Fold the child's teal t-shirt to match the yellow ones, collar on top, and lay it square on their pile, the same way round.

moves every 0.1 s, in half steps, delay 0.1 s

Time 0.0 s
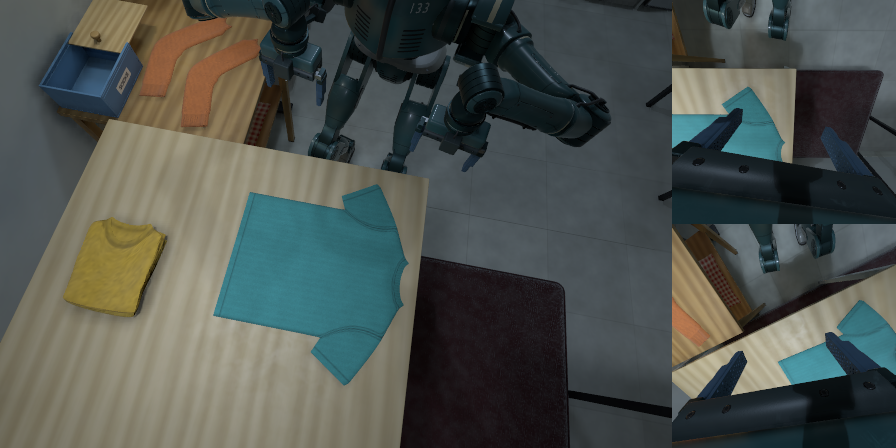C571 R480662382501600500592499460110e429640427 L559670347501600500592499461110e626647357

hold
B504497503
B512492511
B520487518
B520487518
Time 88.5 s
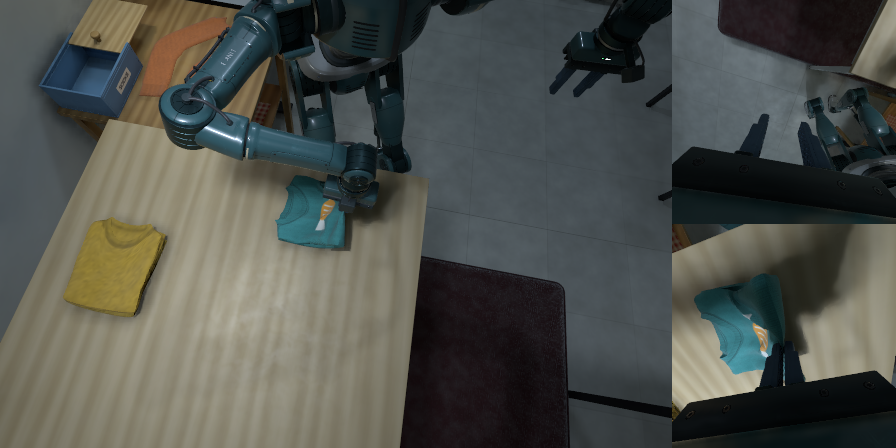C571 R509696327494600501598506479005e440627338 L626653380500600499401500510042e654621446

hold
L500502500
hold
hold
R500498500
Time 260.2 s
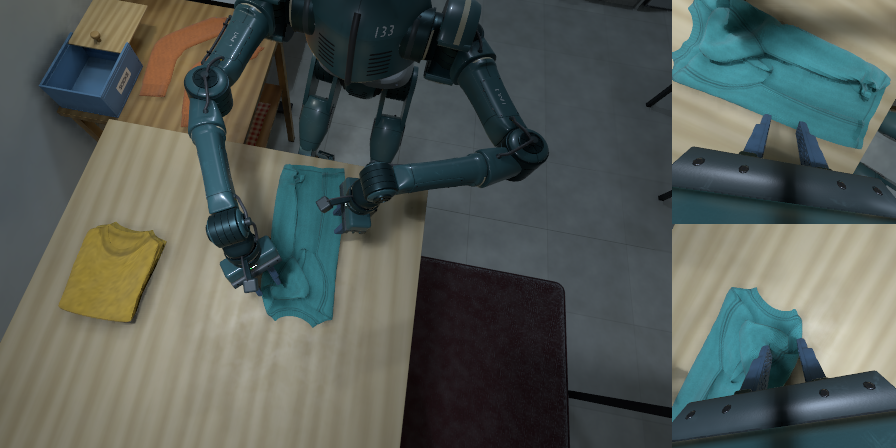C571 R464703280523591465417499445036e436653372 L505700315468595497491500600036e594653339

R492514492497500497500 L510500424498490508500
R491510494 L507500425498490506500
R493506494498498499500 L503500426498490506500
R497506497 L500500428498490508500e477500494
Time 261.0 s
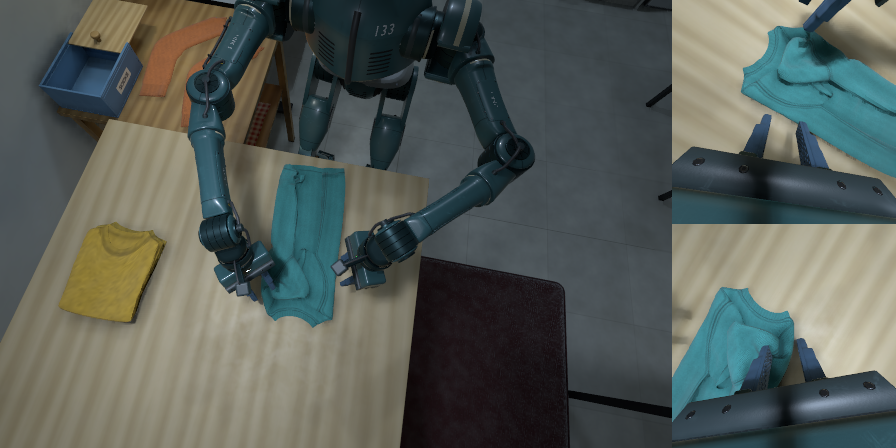C571 R461707278525589463417499444036e436655372 L506700286460591492478499597036e587655338

L481520456497492503500
L481524462498494501500
L481522468499494502500
L484520473499496502500
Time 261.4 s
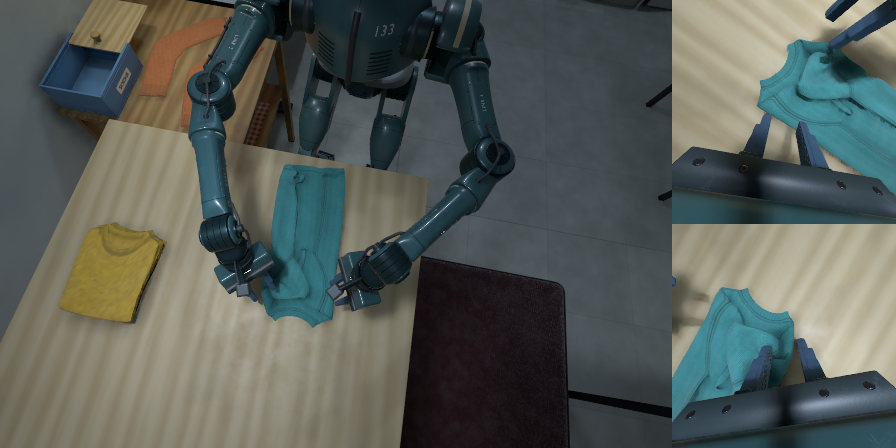C571 R462707278525590463417499444036e437655372 L503704276459591489473499596036e578657337

L487516478498496501500
L488514482
L491510487
L494506492500498500500
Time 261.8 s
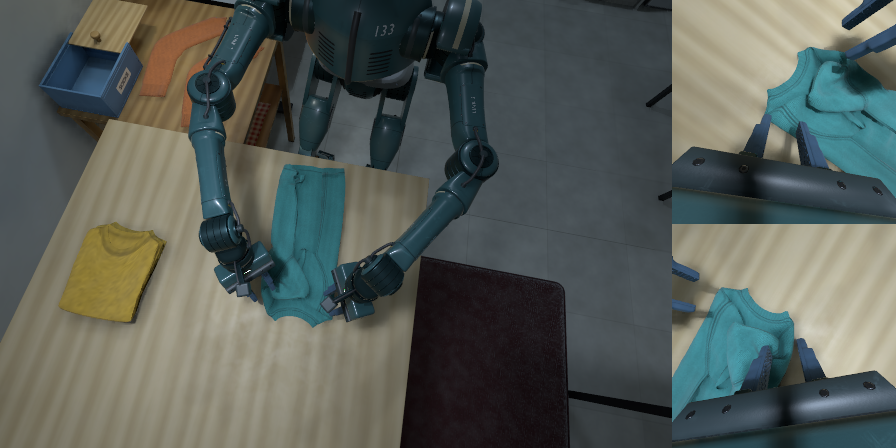C571 R461707278525590463417499444036e437655372 L500708271459590488470500595036e571659337

L497502495
hold
hold
hold
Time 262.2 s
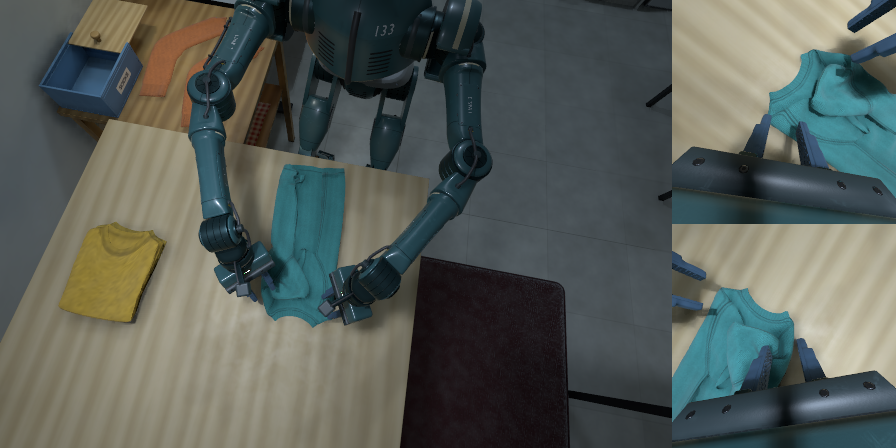C571 R461707278525589463417499444036e437655372 L499709270459590487470499595036e569659337

R500500500500500500504 L501498502499500502540
L502498507499500502540
L505496512500502500540
L508496519500502500540
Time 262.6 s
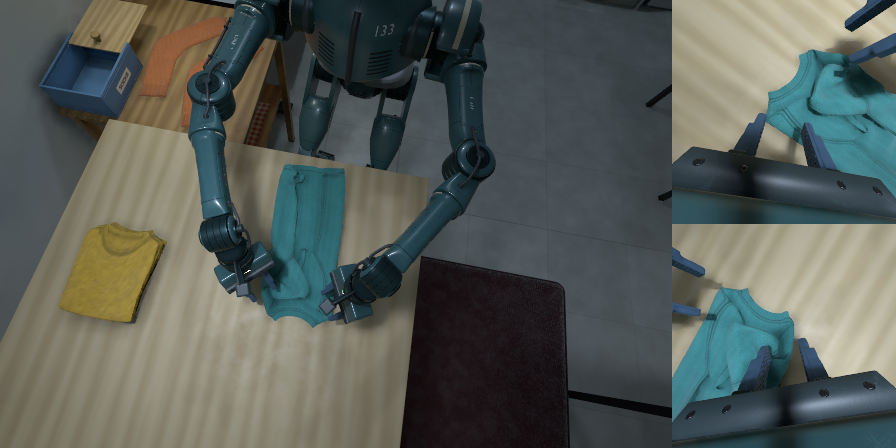C571 R461707278525589463417499444040e437655372 L499708271458590487470499595054e570659337

R502498501 L510492525500504500540
R504496501500498500500 L515492531500504500540
R510494503500496500500 L515492537500504500500
R514490504500494500500 L516492543502504501500
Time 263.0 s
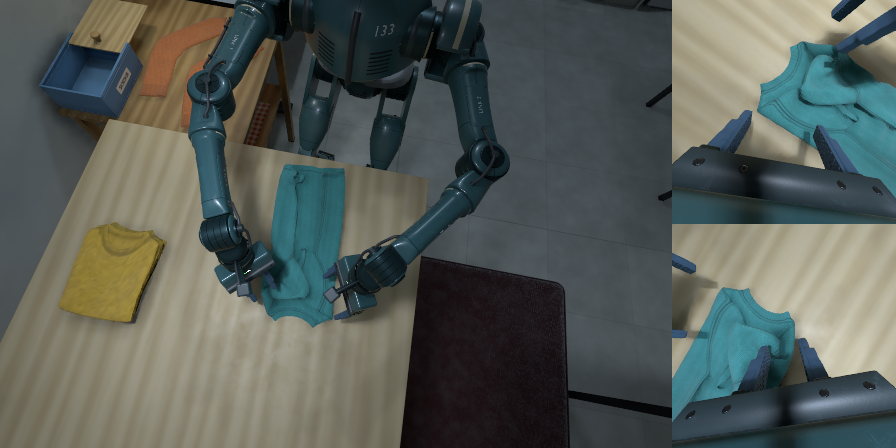C571 R462706278525589463418499443040e437655372 L502707277458590488472500596090e577659337

R521486506501490502500 L514492547502506501500
R525486507501488502500 L514494549500506500500
R531486506501488502500 L513496551500506500500
R531486506502486501500 L512498549502506501500
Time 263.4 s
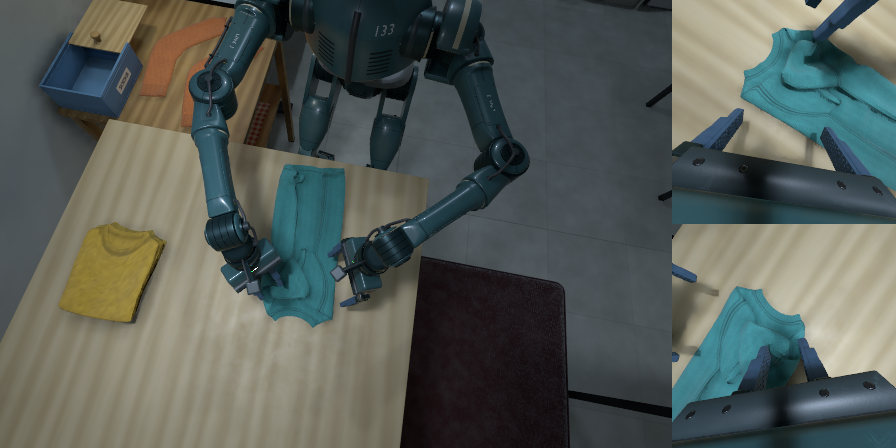C571 R466704279526590465422499438040e438653371 L505706287457590489476500597108e587658338

R535490507502484501500 L510498548501506502500
R535496507501486502500 L510500548499506502500
R540500506501486502500 L510500550500506500500
R542502507501484502500 L509502552502506501500
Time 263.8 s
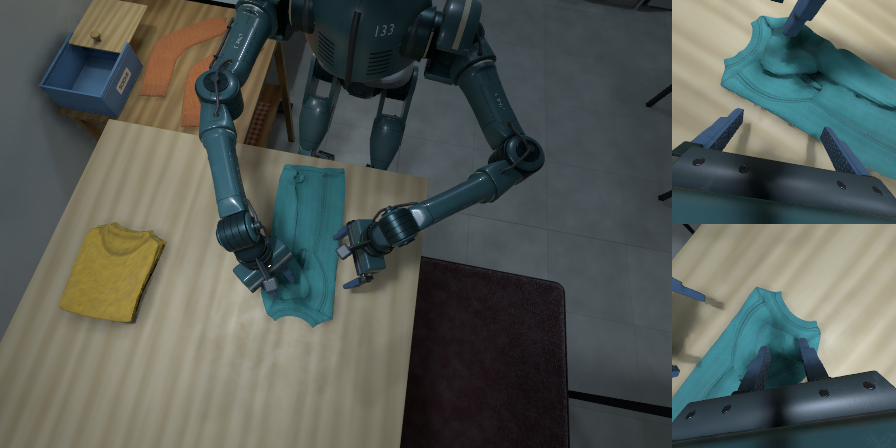C571 R474702280529591469429499430040e442652370 L507705297456589491480500598108e596658340

R542506507501484502500 L504504555502506501500
R542508505501484502500 L499506558500506500500e523496508
R542510505502484501500 L495510559500508500500
R540510506502484501500 L493512558
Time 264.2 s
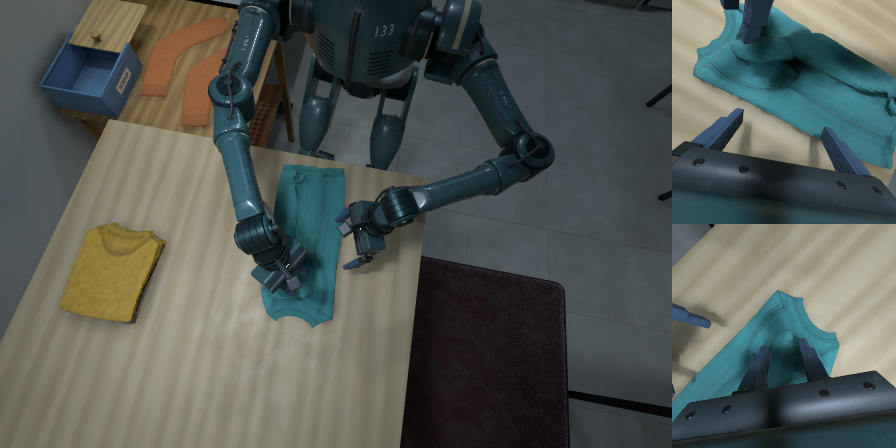C571 R483703282531592474438498422040e448653369 L507706309455589493484500599108e601658342

R536510505501484502500 L490514555502506501500
R532514504501486502500 L487516548502506501500
R526520505501490502500 L488518538502506501500
R518522503502494501500 L486518529499506502500
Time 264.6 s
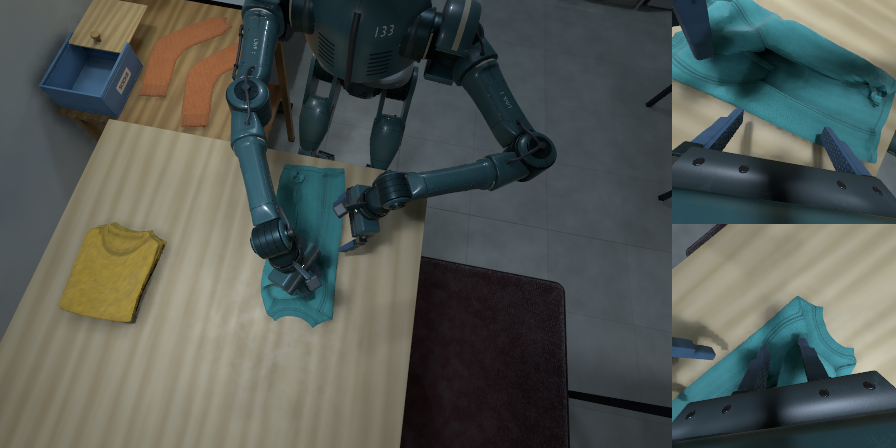C571 R490706283532592478447499415040e457655368 L505709320455589496488499599108e603659343

R512526501 L487522519
R512528501500498500500 L491526512
R508528502 L492526508
R506522502 L492524506
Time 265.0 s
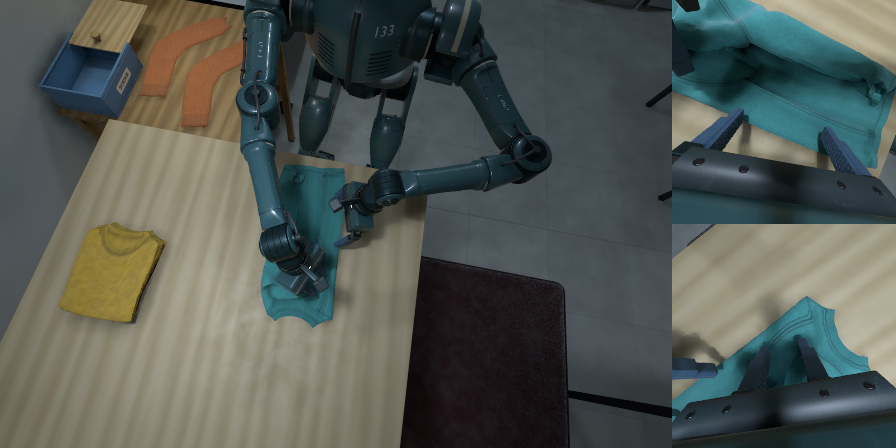C571 R493711283532592480449499414040e461657368 L503714323454589496490499600108e602662343

R502514501 L495518503
R502510499 L496510499
hold
R500502500
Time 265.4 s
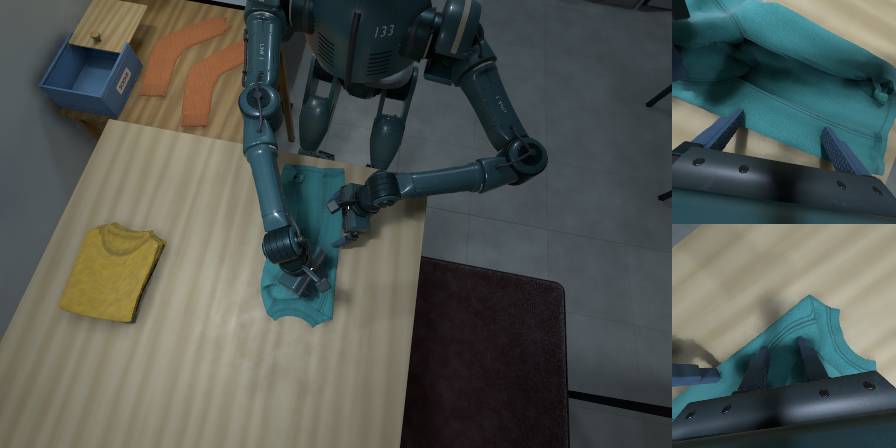C571 R494714283532592480449499414040e462659368 L501717324454589496490499600108e601663342

hold
hold
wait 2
L500504500
L500506500
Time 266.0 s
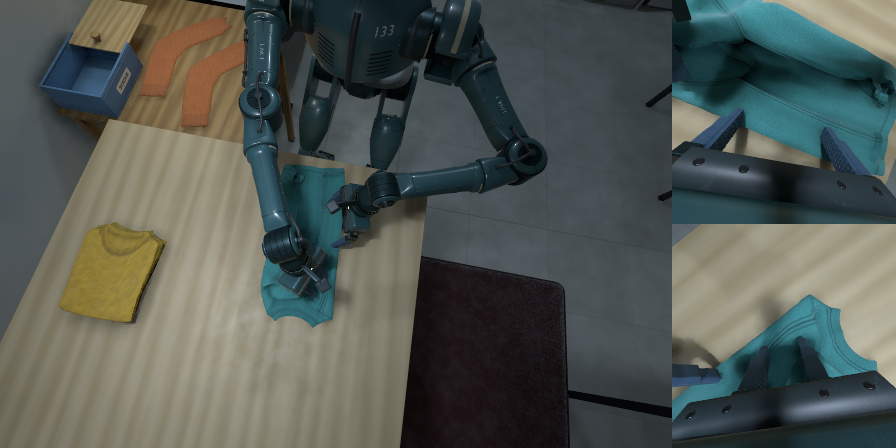C571 R494714283532592480449499414040e462659368 L501717324454589496490499600108e601664342

L500508500
L500508500
L502508501
L502506501
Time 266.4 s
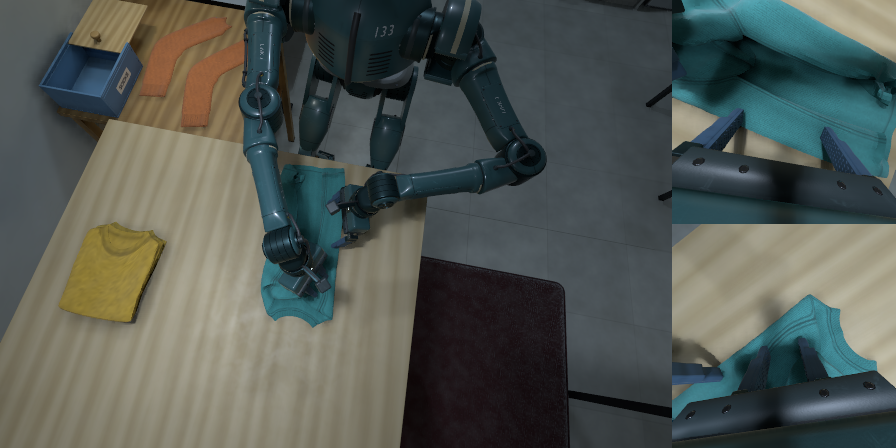C571 R494714283532592480449499414040e462659368 L501719324454589496490499600108e601664342

L500506500
L500508500
L500508500
L500506500
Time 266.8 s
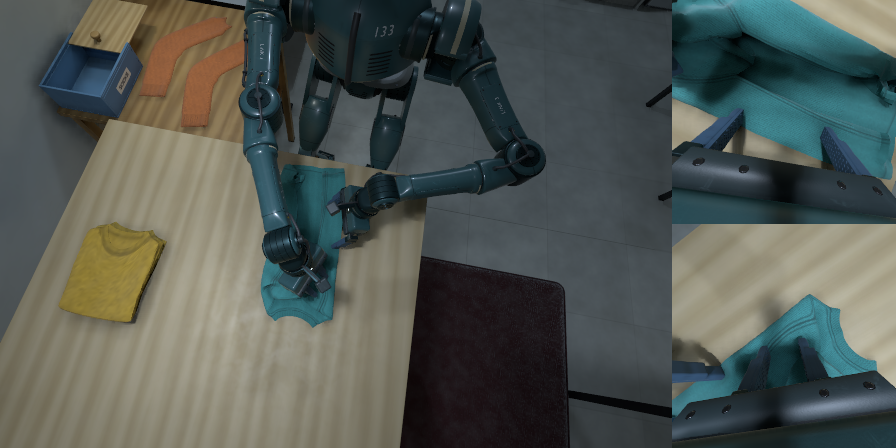C571 R494714283532592480449499414040e462659368 L502720324454589496490499600108e601665342

L500506500
hold
L500506500
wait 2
R498502499
R494506500 L500508500
R489512501
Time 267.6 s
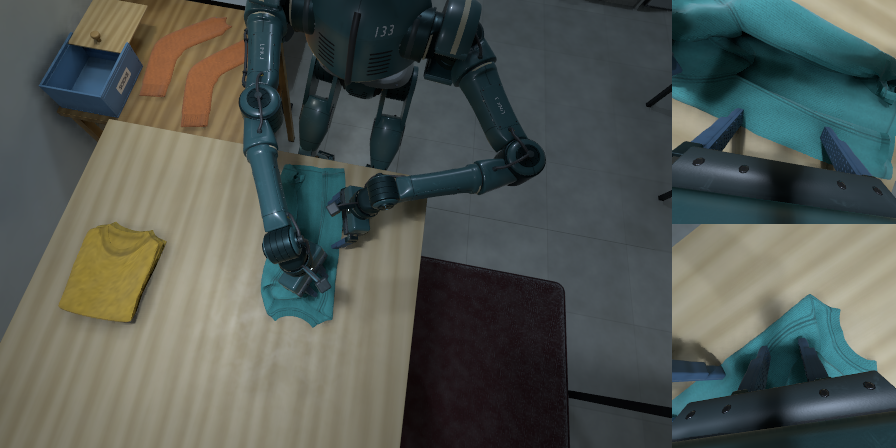C571 R494714283532592480449499414040e462659368 L502720324454588497490499600108e601665343

R485514502 L500506500
R482510504502502501500
R478504505
R476500504501500502500
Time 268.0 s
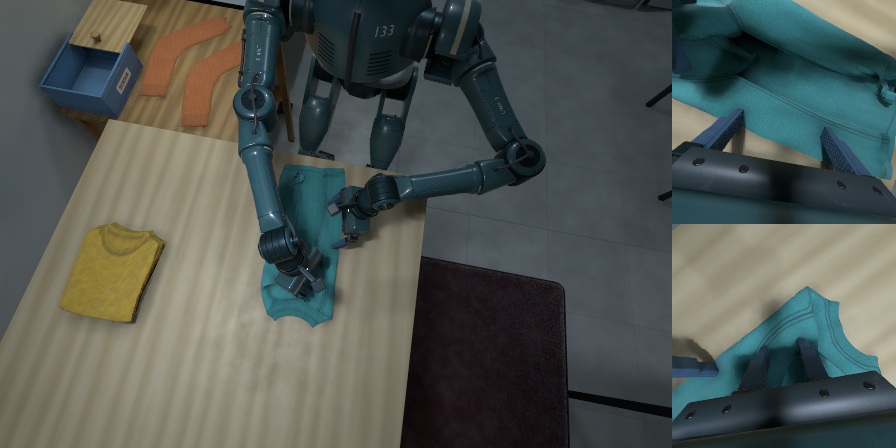C571 R491717284532593480448499415040e459660368 L501720324454588497490498600108e601665343

R475500502501500502500
R476500504503502503500
R474500504503502503500
R474500504501500504500
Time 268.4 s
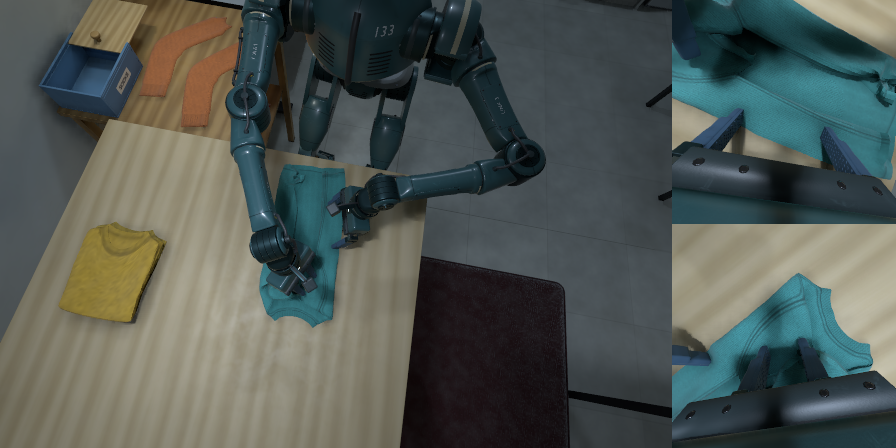C571 R486717285530593481447500415040e455660368 L502720324453588497490499600108e601665343

R474500504501500504500
R474500504501502502500
R474502504501502502500
R476502504503502503500
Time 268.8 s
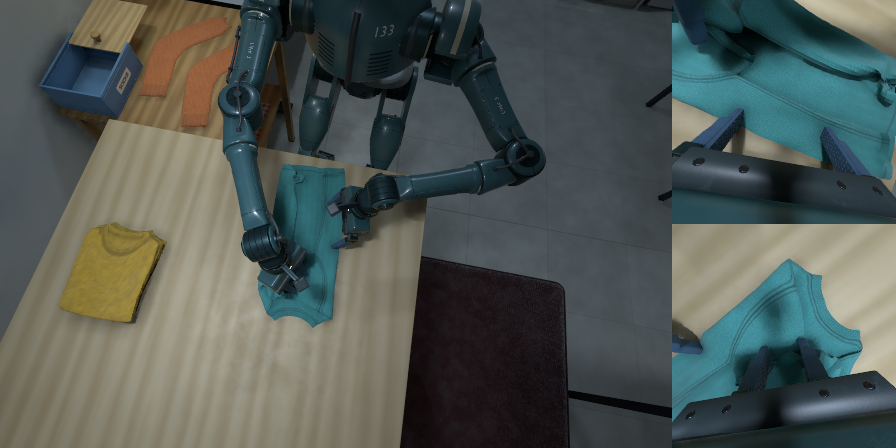C571 R480716285528594482447499415040e451660369 L502720324454588497490499600108e601665343

R476502504503502503500
R475502502501502502500
R475504502501504502500
R477504502503504503500
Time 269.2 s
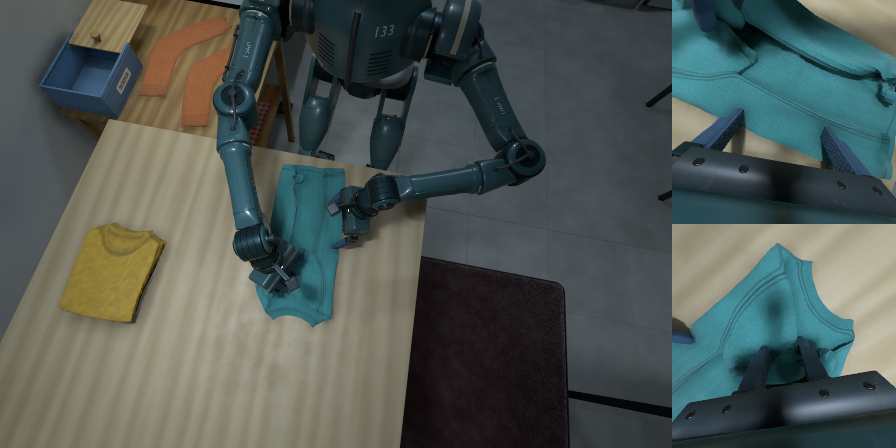C571 R475717286526595483446499416040e448659369 L501720324453588497490499600108e601665343

R479504503503502503500
R483502502
R489502501499500502500
hold
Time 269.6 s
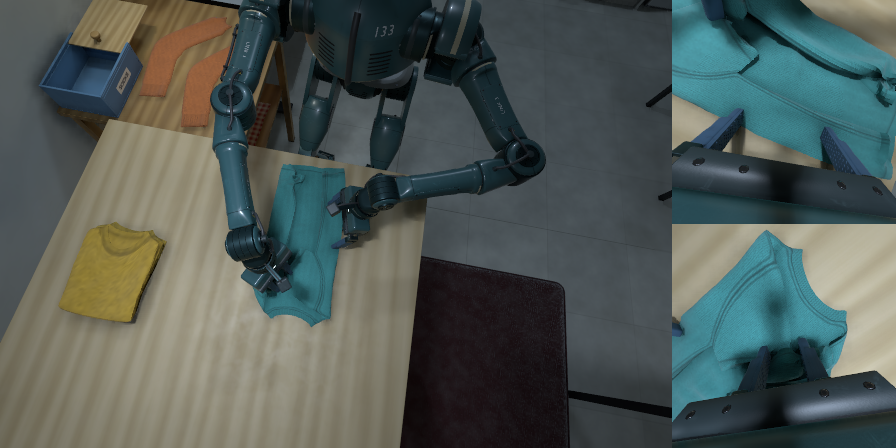C571 R471717286524596484444500417040e447659369 L501720324454588497490499600108e601665343

R498500499
hold
hold
hold
R496502499502500501536
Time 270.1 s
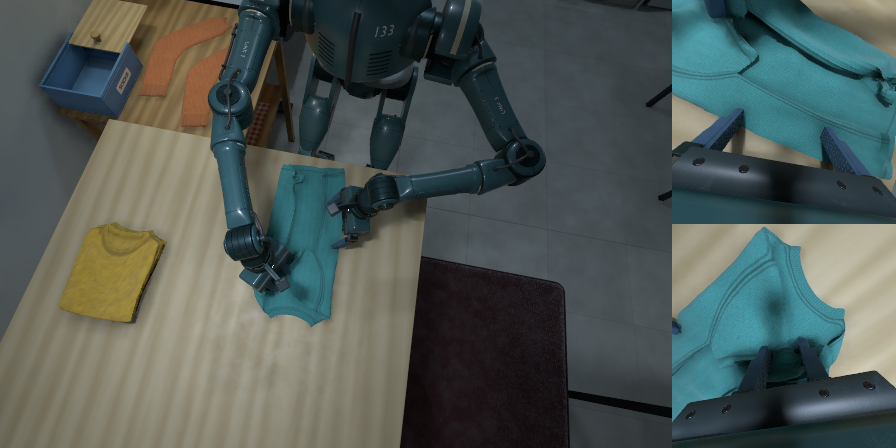C571 R470717287523596483444499417040e446659369 L501720324454588497490499600108e601665343

R492502500
R485502500
R475504500501500502500
R469504498503500503500
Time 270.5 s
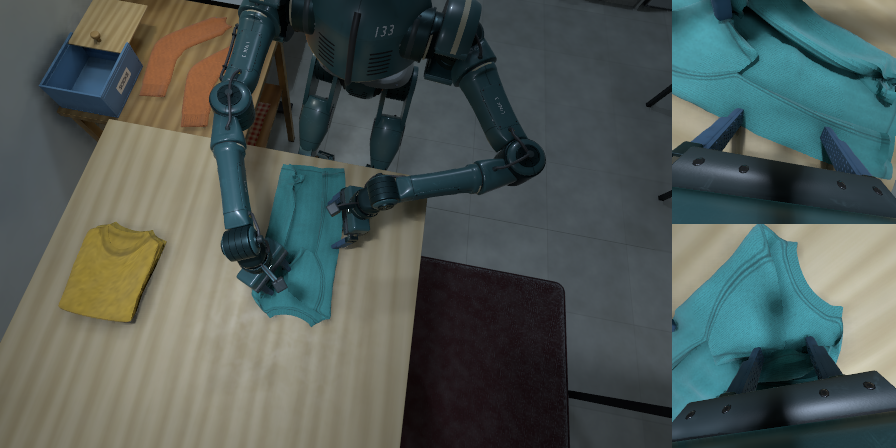C571 R467718286522596484444499417068e447659369 L501720324454588497490499600108e601665343

R471504501503500503500
R470504505503502503500
R465504505503502505500
R465502505503502505500
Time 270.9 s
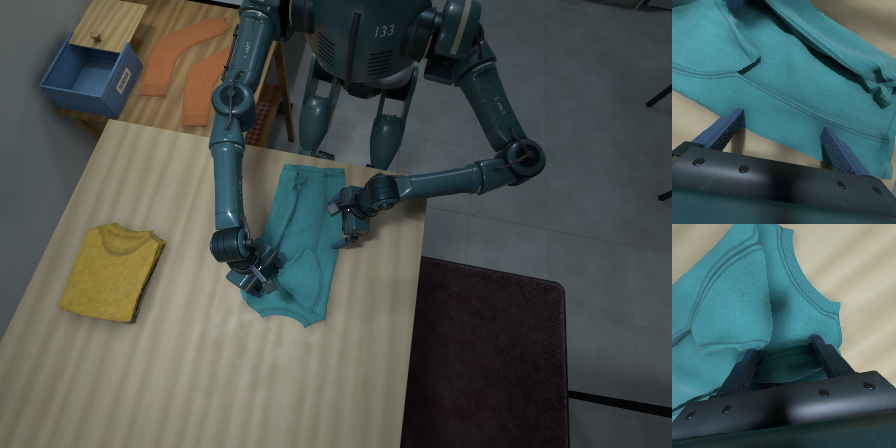C571 R462718287520597486444500417076e448660369 L501720324454588497490499600108e601665343

R467502508505504505500
R466504510505504505500 L500508500
R469504508504504507500
R469502508504502507500
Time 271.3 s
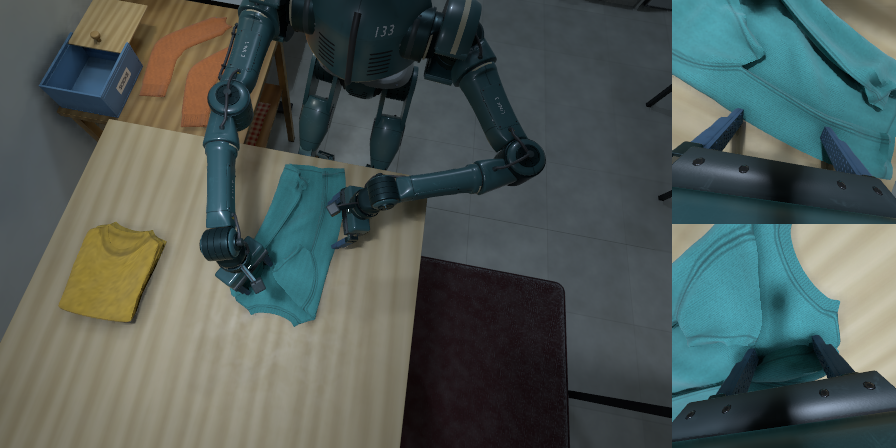C571 R455718289516598488442500419076e446659370 L501720324453588497490498600108e601665343

R468502510505504505500
R466502510505504503500 L500506500
R468502510503504505500
R472504511503502505500 L500508500
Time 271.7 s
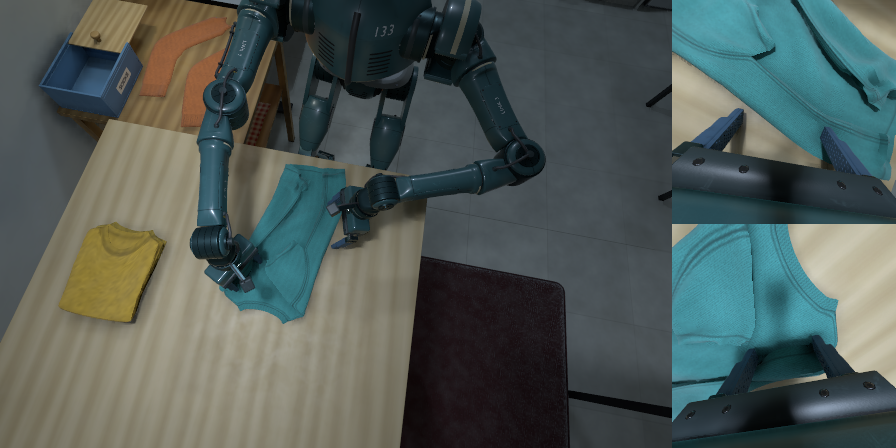C571 R448719290512599491440500420076e444659370 L501720324453588497490498599108e601665343

R467502514503504503500
R469502515503504503500
R469502515503504503500
R471502515503504503500
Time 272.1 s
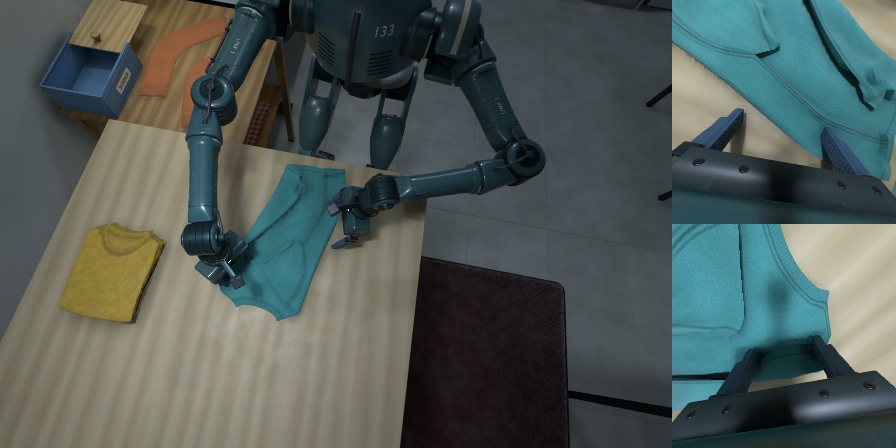C571 R442719293509599492438500421076e437658372 L501720324453588497490498599108e601665343

R471502515
R471502517501504502500 L500506500
R473500518503504503500
R473500518503504503500 L500508500
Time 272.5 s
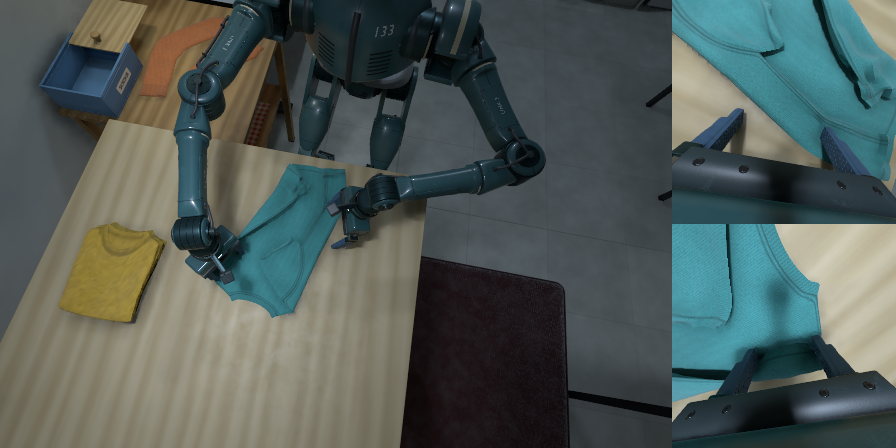C571 R436719297507600493436499423076e431657374 L501720324453588497490498599108e601665343

R473502518
R470502519501502502500 L500506500
R473500518
R473500516502502501500
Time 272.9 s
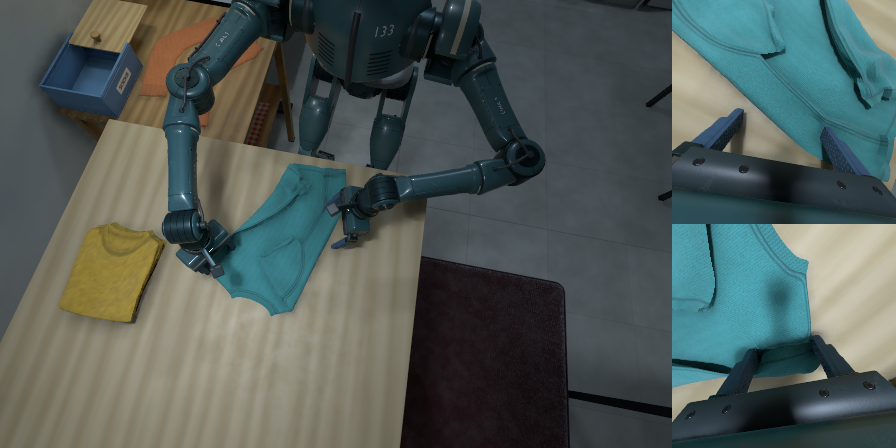C571 R429719301505600495435499424076e423656378 L501720324453588497490498599108e601665343

R471500517502502501500 L500508500
R472500520
R473500518501500502500
R473502518503502503500e482490512
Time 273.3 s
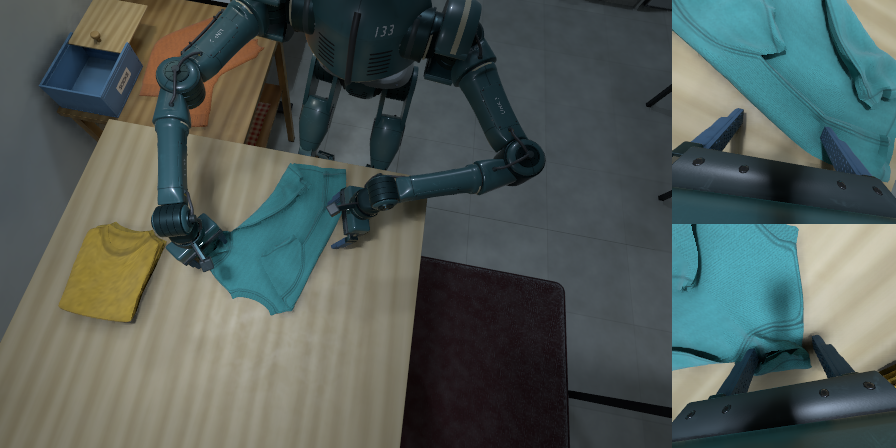C571 R424719304504600495434500425076e419656381 L501720324453588497490498600108e601665343

R475500518
R477500519 L500506500
R479500515
R485500510
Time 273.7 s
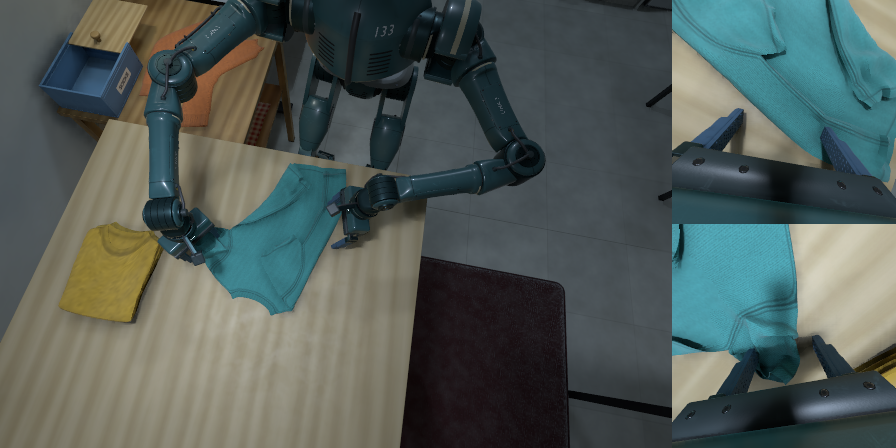C571 R419719308503600497433500425076e415655384 L501720324453588497490498599108e601665343

R490500506 L500508500
R493496504
R493486504500498500500 L500506500
R494472507500494500500
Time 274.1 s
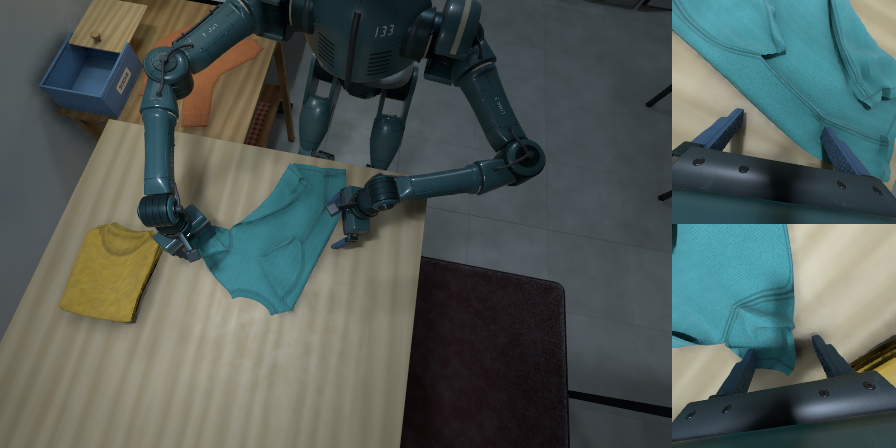C571 R417718309503600497434500425076e413654385 L501720324453588497490498600108e601665343

R493464511499492498500
R498462514499490498500
R504462516499488498500 L500508500
R516464519499488496500
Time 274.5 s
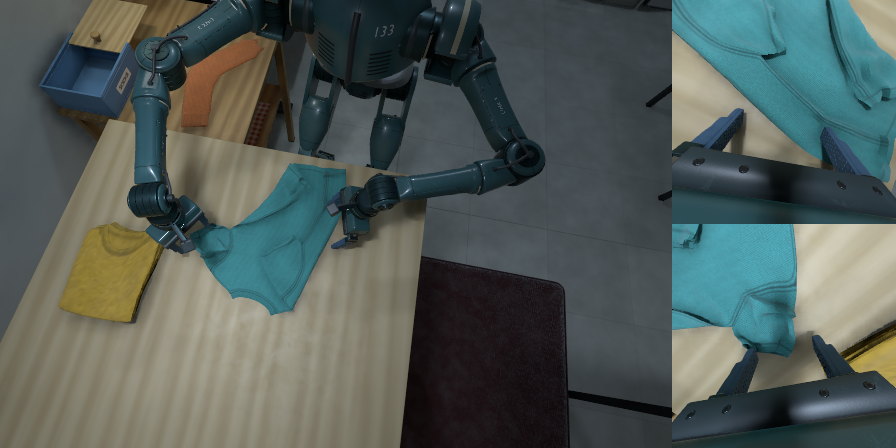C571 R416711312504600496438500421076e410651388 L501720324454588497490498599108e601665342

R521466522497488495500
R528472526497488495500
R533476525497488495500 L502506501
R530482518499492498500
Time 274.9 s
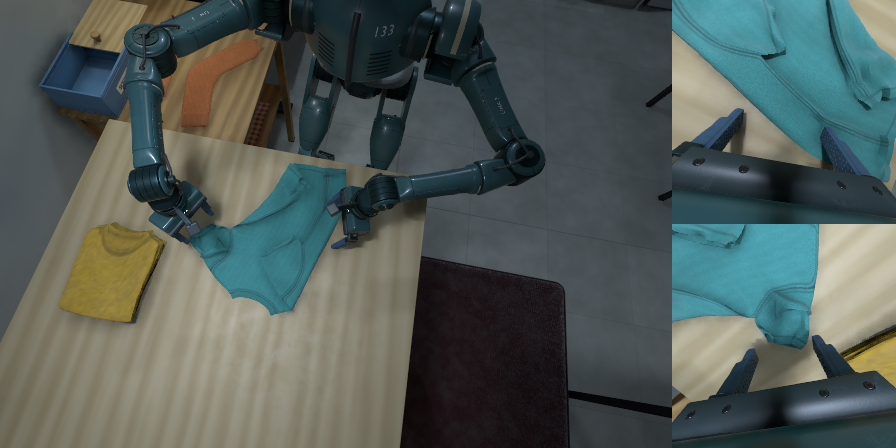C571 R422703317509599494447500415076e404647394 L501720324453588497490498599108e601665343

R522490512501496498500 L500508500
hold
R501500502
R500500500500498500500
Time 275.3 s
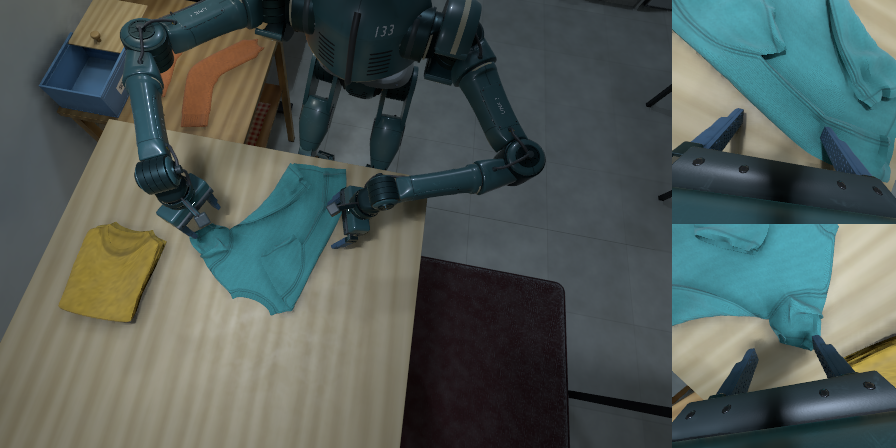C571 R425702319509599494448500414076e404646395 L501720324453588497490498599108e601665343

hold
R500500500500500500500
hold
R500502500500500500514 L500506500499500498493
R501500502 L500504500
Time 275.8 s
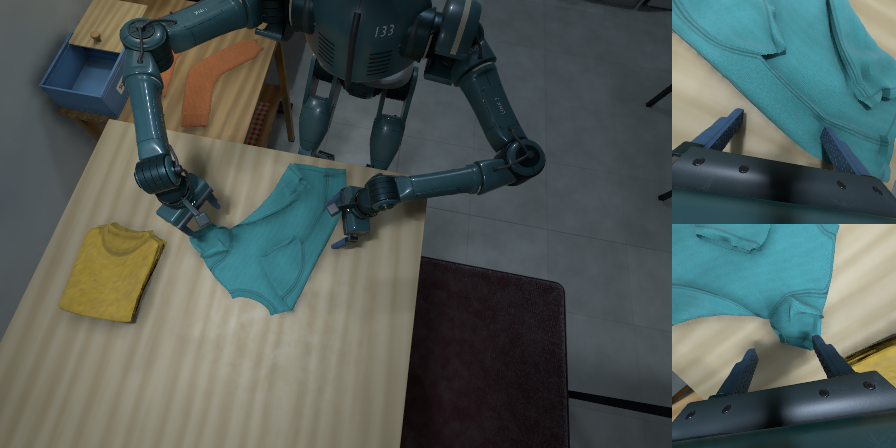C571 R425702319509599494449500414076e403646395 L501720324453588497490498599108e601665343

R503500505 L501498498
R507498512500498500500 L500488494
R509498519501496498500 L500478494
R513496528499494498500 L498470493
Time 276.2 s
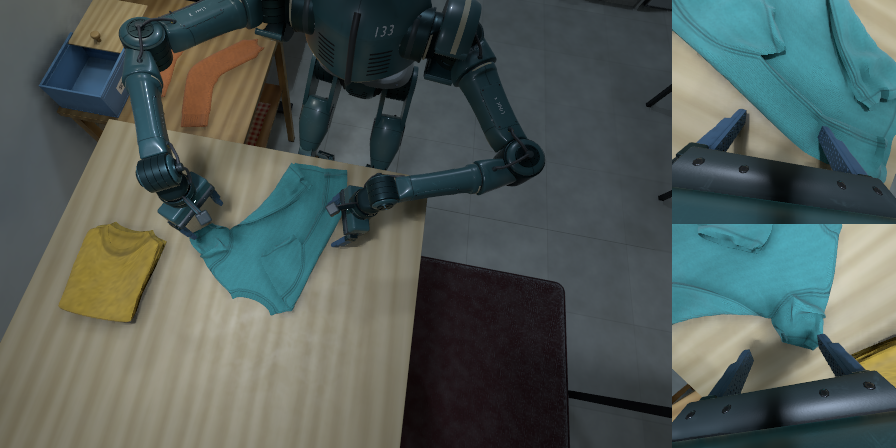C571 R426702320509599494449500414090e403646396 L501719324454589497490498599101e600665342

R518498534499494498500 L494468490
R525498538499492498500 L490474483499504498500
R529498541499492498500 L485478478499506496500
R531498541499492496500 L477484471499506496500
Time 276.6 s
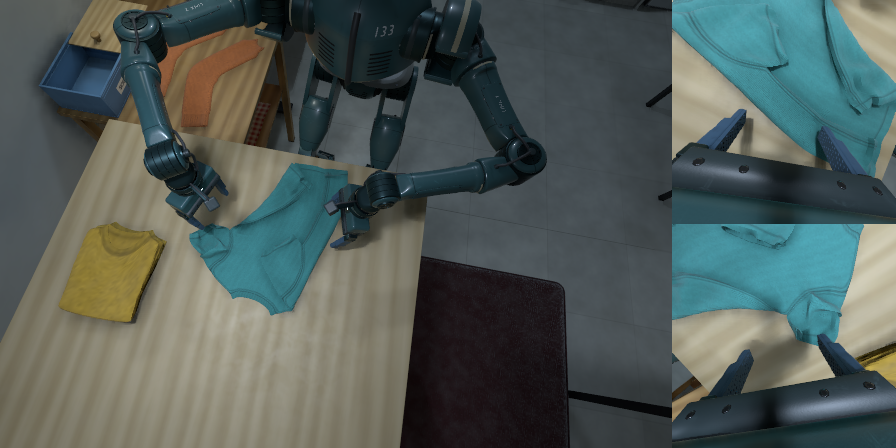C571 R429701327511599494453500412090e399646401 L500713321455589497491499600101e599662341

R531498539501492496500e488494522 L470486465499506496500
R532500537501490498500 L465488460499506496500
R533498533499490498500 L462488457499506496500
R535500532499492496500 L462492457500506494500
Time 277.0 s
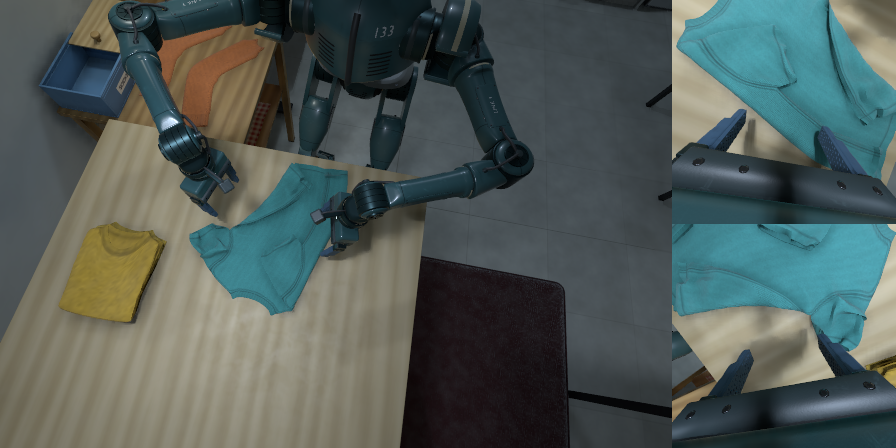C571 R436701336513599494459500409090e396645406 L495710314458591499496500600101e590661339

R535500532499492496500 L460496456500506494500
R537502531501492496500 L464498457499506496500
R539504527501490498500 L465502460499506496500
R539506525499490498500 L463506459499506496500
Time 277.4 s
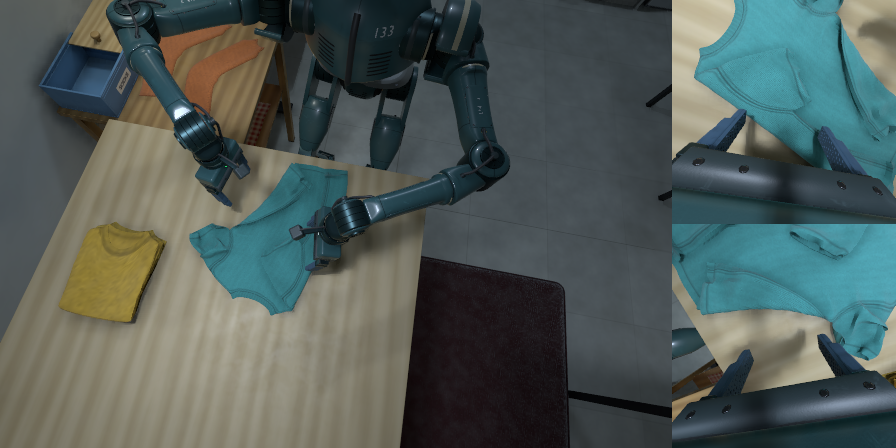C571 R443701342516598494465500406090e394645409 L487709305461592501500499600101e577660337

R541506523499492498500 L461510459499506496500
R544508522499492496500 L463514461499506496500
R544510520499492496500 L465520466499506496500
R541510517499492498500 L475522477
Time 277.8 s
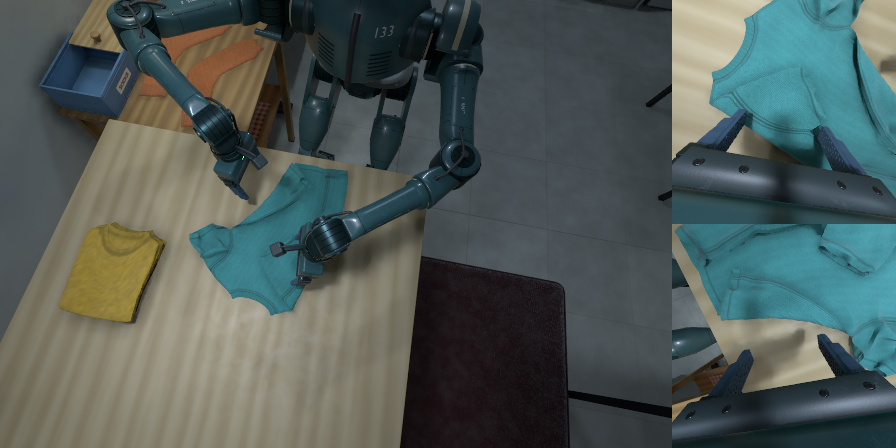C571 R452702347518598494471500404090e395646408 L479711297465593503505499600101e561660337

R538508514499492498500 L485522486497502497500
R532506511501494498500 L494522490
R525506509501496498500e507494489 L495524495
R517506505 L499520498500500500500
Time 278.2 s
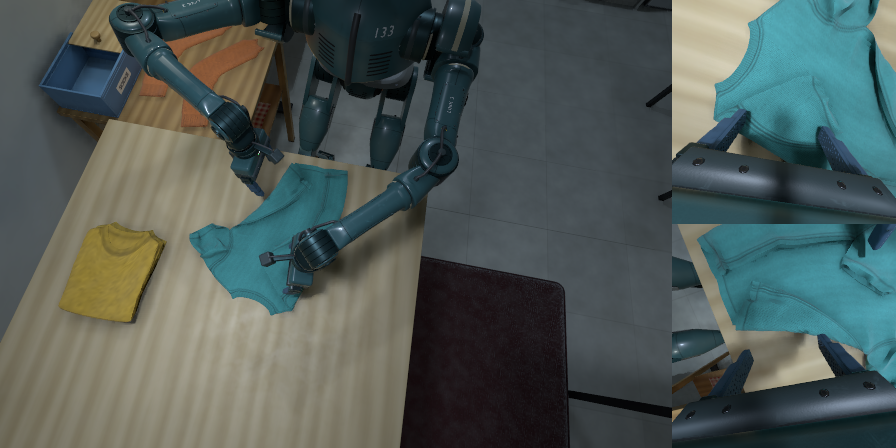C571 R460704350520598494476499403090e396647406 L475715293467594503508500600101e552661339

R512502503 L500514500
R506502502500498500500
hold
hold
